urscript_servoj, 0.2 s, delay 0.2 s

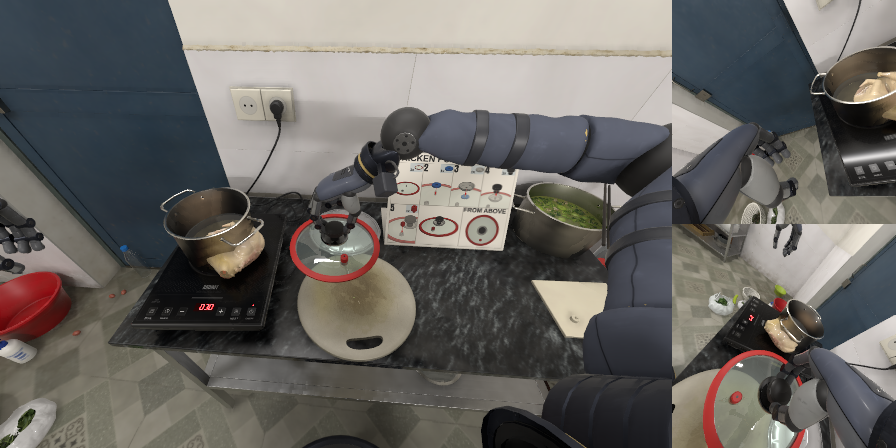R joints 110 56 -103 115 103 -51 -2, 482 -138 224, 0 0 -100, 51 86 0, 32, tips 15 23 124, 24 70 125, 7 70 125, -10 43 56, -22 42 51. L joints 65 69 -39 112 69 -88 33, 522 358 273, 0 0 -100, -100 0 0, 30, tips 15 -24 124, 21 -69 126, 4 -69 125, -12 -69 121, -27 -71 109. Torso joints 610. Base. Head -18 43. Camera 129 -26 577, 69 -23 -68, -31 -95 0
servoj([1.9149, 0.9760, -1.8005, 2.0101, 1.7925, -0.8987, -0.0376]) # right
rq_move(171) # right
set_thumb([0.015, 0.023, 0.124]) # right
set_index([0.024, 0.070, 0.125]) # right
set_middle([0.007, 0.070, 0.125]) # right
set_ring([-0.010, 0.043, 0.056]) # right
set_little([-0.022, 0.042, 0.051]) # right
servoj([1.1268, 1.2082, -0.6736, 1.9515, 1.2127, -1.5415, 0.5839]) # left
rq_move(176) # left
set_thumb([0.015, -0.024, 0.124]) # left
set_index([0.021, -0.069, 0.126]) # left
set_middle([0.004, -0.069, 0.125]) # left
set_ring([-0.012, -0.069, 0.121]) # left
set_little([-0.027, -0.071, 0.109]) # left
set_torso([0.610])
set_base([0.000, 0.000, 0.0000])
set_head([-0.3142, 0.7513])

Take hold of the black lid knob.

servoj([1.9887, 0.7340, -1.7653, 1.8195, 1.8226, -0.9417, 0.1075]) # right
rq_move(212) # right
set_thumb([0.017, 0.047, 0.117]) # right
set_index([0.023, 0.057, 0.122]) # right
set_middle([0.006, 0.059, 0.121]) # right
set_ring([-0.011, 0.043, 0.056]) # right
set_little([-0.021, 0.041, 0.052]) # right
servoj([1.1270, 1.2088, -0.6731, 1.9521, 1.2137, -1.5416, 0.5840]) # left
rq_move(175) # left
set_middle([0.004, -0.068, 0.125]) # left
set_ring([-0.012, -0.070, 0.121]) # left
set_little([-0.028, -0.071, 0.109]) # left
set_base([0.000, 0.000, 0.0001])
